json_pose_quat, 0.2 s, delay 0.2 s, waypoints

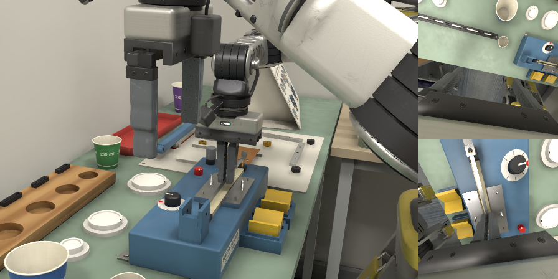R 336 37 913, 0 0 -100, 100 0 0, 5. L 302 394 1112, 0 0 -100, 0 -100 0, 110. Base. Camera 122 837 1261, 28 -90 -32, -95 -31 4
{"right": {"position": [0.336, 0.037, 0.913], "rotation": [0.000, -0.707, -0.707, -0.001], "gripper": 0.005}, "left": {"position": [0.302, 0.394, 1.112], "rotation": [0.001, 1.000, 0.001, 0.000], "gripper": 0.110}, "base": [0.000, 0.000, 0.000]}

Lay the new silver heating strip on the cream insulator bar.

{"right": {"position": [0.336, 0.037, 0.910], "rotation": [-0.001, -0.709, -0.705, 0.004], "gripper": 0.000}, "left": {"position": [0.302, 0.393, 1.113]}}
